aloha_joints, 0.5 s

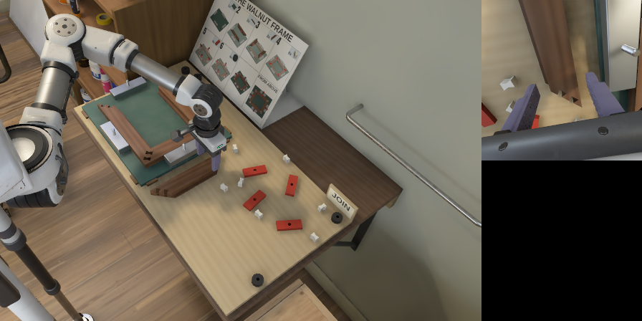R joints -59 108 98 120 78 74 -61, 663 -3 69, 0 0 -100, -5 100 0, 62. Torso joints 687. Base. Camera 260 -658 1028, 39 49 -78, 82 -58 5
[-1.023, 1.881, 1.712, 2.090, 1.366, 1.297, -1.069, 0.56, 0.687, 0.000, 0.000, 0.000]

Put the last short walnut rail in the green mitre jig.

[-1.003, 1.856, 1.757, 2.082, 1.402, 1.278, -1.078, 0.56, 0.687, 0.000, 0.000, 0.000]
